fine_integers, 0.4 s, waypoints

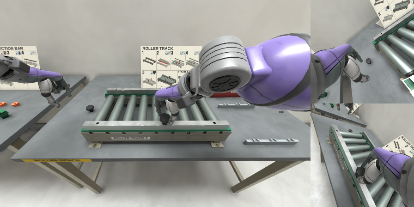R 448 -32 948, 0 1 -100, 78 62 0, 21, tips 12 21 124, 16 70 125, 6 45 63, -10 43 56. L 527 358 967, 0 0 -100, -100 -1 0, 33, tips 15 -13 124, 15 -80 126, 6 -43 74, -10 -40 66. Base. Head 0 39. Camera 202 0 1204, 78 0 -63, 0 -100 0
44823,-3173,94820,-13625,-28256,-85,2118,1153,2124,12423,1574,6955,12541,645,4529,6313,-1027,4345,5576,52723,35786,96663,22278,-22104,33,3349,1519,-1334,12420,1522,-8023,12567,619,-4344,7411,-998,-3990,6564,0,0,0,7,6784

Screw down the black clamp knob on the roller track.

44802,-3162,94809,-13726,-28203,-85,2722,1147,1594,12444,1566,7507,12572,646,4488,6325,-1026,4296,5672,52708,35789,96666,22280,-22103,33,3368,1551,-1276,12416,1524,-8042,12568,577,-4413,7344,-1001,-3988,6548,5,-5,1,7,6782
